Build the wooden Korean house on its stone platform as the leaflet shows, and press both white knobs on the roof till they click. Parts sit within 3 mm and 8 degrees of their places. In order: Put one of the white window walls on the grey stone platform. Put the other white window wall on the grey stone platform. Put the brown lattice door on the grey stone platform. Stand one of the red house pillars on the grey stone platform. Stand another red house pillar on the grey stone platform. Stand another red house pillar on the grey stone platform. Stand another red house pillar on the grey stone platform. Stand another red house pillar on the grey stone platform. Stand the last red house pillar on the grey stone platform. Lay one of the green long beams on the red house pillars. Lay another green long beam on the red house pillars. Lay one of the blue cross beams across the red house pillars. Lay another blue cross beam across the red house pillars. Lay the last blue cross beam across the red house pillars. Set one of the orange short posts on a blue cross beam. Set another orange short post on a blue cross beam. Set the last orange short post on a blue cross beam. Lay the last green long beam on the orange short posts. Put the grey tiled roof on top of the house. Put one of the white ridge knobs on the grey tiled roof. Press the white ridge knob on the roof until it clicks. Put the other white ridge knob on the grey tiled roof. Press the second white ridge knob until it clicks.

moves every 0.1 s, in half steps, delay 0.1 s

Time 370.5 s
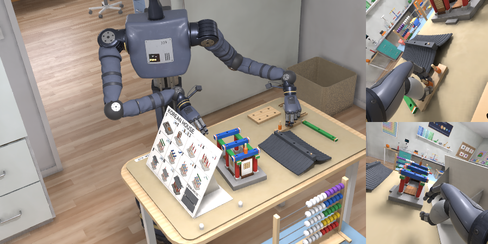C533 R498783667540588475519466408031t515524624i524570626m506570626r490540566l479539560e401746668 L603803700499600500499500600009t515466624i524441626m506442624r490459560l479461555e546750775

L500488500
L498484500
L498482500
L500482500
L502484500
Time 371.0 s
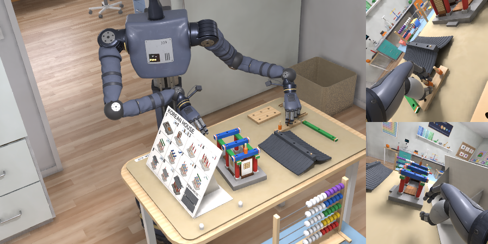C533 R498783667540588475519466408031t515524624i524570626m506570626r490540566l479539560e401746668 L603799700499600500500500600009t515466624i524441626m506442624r490459559l479460554e547749776

L502488500
hold
hold
hold
L498476498500502500500
L498450498500506500500
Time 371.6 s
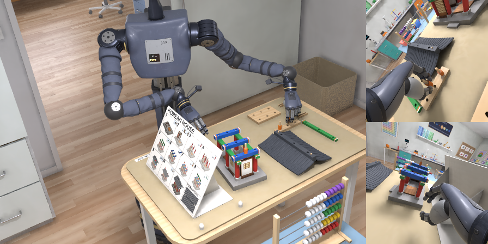C533 R498783667540588475519466408031t515524624i524570626m506570626r490540566l479539560e401746668 L603797700499600500499500600009t515466624i524441626m506442624r490459559l479460554e547749776

L498428496500510500500
L495416492500514500500
L487418481500522500500
L478430465500528500500
L465442452500530500500
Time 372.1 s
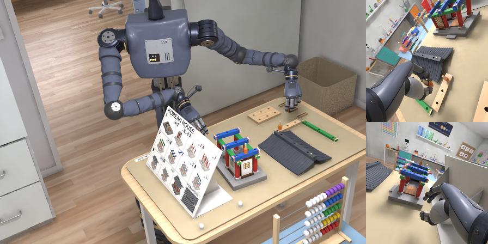C533 R498783667540588475519465408031t515524624i524570626m506570626r490540566l479539560e401746668 L601779698500600500511500599009t515466624i524441626m506442624r490459559l479460554e554743778

L452450445500528500500
L444458442500526502500
L442464438500526502500
L442468436500526500500
L442472436500526500500t502496499m500502499
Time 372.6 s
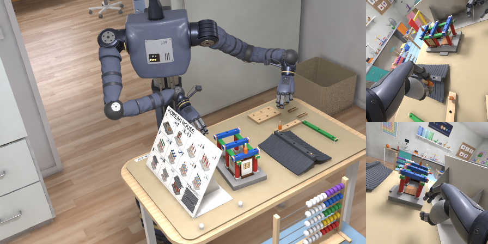C533 R498783667540588475519465408031t515524624i524570626m506570626r490540566l479539560e401746668 L589766683500600500537500593009t515466624i524441626m506442624r490459559l479460554e565739771

L441474434500528502500
L441472434498532502500
L441474432498532500500
L439476432498532500500
L439480432498532500500e547456431
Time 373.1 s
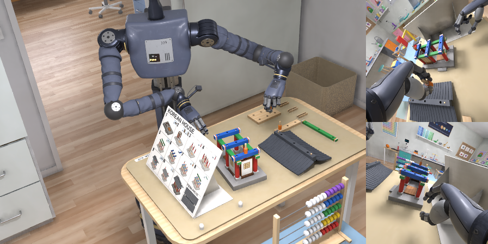C533 R498783667540588475519465408031t515524624i524570626m506570626r490540566l479539560e401746668 L573759665500600501561500579009t515466624i524441626m506442624r490459559l479460554e576733756

L439484432500532502500
L439486432500532502500
L441488434498530502500
L446492442496526500500e519452425
L450496449498520500500e501492430
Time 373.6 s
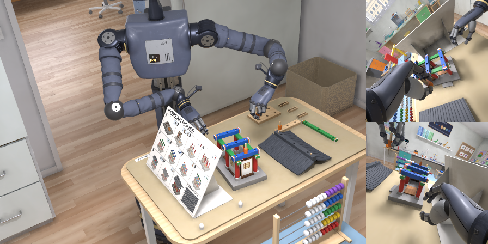C533 R498783667540588475519466408031t515524624i524570626m506570626r490540566l479539560e401746668 L557754647500600501582499558009t515466624i524442626m506443624r490459559l479460554e588717735

L446500450498518502500e481540425
L436508444498518502500
L430516443498518502500
L432526448498516500500
L443536462498512500500
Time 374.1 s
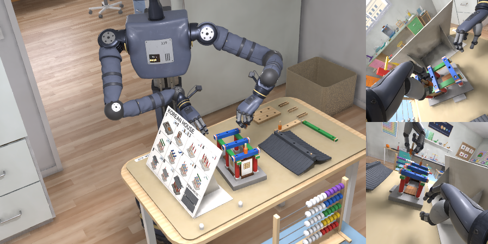C533 R498783667540588475519466408031t515524624i524570626m506570626r490540566l479539560e401746668 L541756633499600501591500542009t515466624i524442626m506443624r490459559l479460554e583725714

L465538480498506500500
L484530495
L494516500t500496499
hold
hold
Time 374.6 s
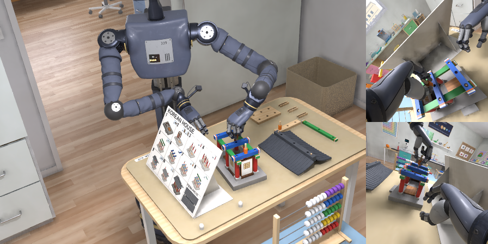C533 R498783667540588475519466408031t515524624i524570626m506570626r490540566l479539560e401746668 L533764627500600500593500537009t515466624i524442626m506443624r490459559l479460554e577732707

Lt500497499m500500501
Li499503499
Lt501498500
Lm500501499r500500501l500500501
hold
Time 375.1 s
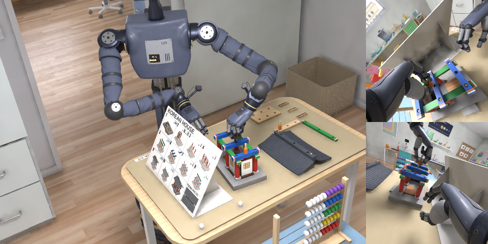C533 R498783667540588475519466408031t515524624i524570626m506570626r490540566l479539560e401746668 L532764627500600500593500537009t514466624i524442626m506442625r490459559l479460554e577732707

hold
L500500502
L502502502498500502500
L500504502498500504500
L500506500498500506500
